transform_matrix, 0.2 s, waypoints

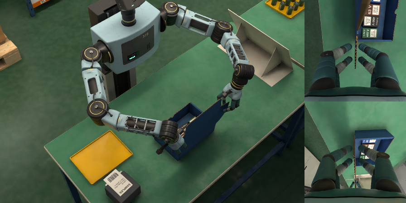R 566 -160 996, -7 31 -95, -100 -2 7, 13, tips 18 -14 131, 19 15 131, -19 15 131, -19 -15 131. L 561 156 998, -6 -32 -95, -100 -2 7, 14, tips 19 15 131, 19 -15 131, -19 -15 131, -19 16 131. Base. Camera 1189 -815 2500, -47 39 -80, 65 76 -1
right matrix: 0.001 -0.997 -0.072 0.566 -0.950 -0.023 0.312 -0.160 -0.313 0.068 -0.947 0.996; gripper: 0.013; thumb: 0.018 -0.014 0.131; index: 0.019 0.015 0.131; middle: -0.019 0.015 0.131; ring: -0.019 -0.015 0.131
left matrix: 0.042 -0.997 -0.057 0.561 -0.949 -0.022 -0.315 0.156 0.313 0.067 -0.947 0.998; gripper: 0.014; thumb: 0.019 0.015 0.131; index: 0.019 -0.015 0.131; middle: -0.019 -0.015 0.131; ring: -0.019 0.016 0.131
base: 0.000 0.000 0.000

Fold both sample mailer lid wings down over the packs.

right matrix: 0.001 -0.998 -0.070 0.566 -0.950 -0.023 0.312 -0.160 -0.313 0.066 -0.947 0.996; gripper: 0.005; thumb: 0.018 -0.010 0.131; index: 0.019 0.010 0.131; middle: -0.019 0.011 0.131; ring: -0.019 -0.011 0.131
left matrix: 0.042 -0.998 -0.056 0.561 -0.949 -0.023 -0.315 0.156 0.313 0.067 -0.947 0.998; gripper: 0.006; thumb: 0.019 0.010 0.131; index: 0.019 -0.011 0.131; middle: -0.019 -0.010 0.131; ring: -0.019 0.011 0.131
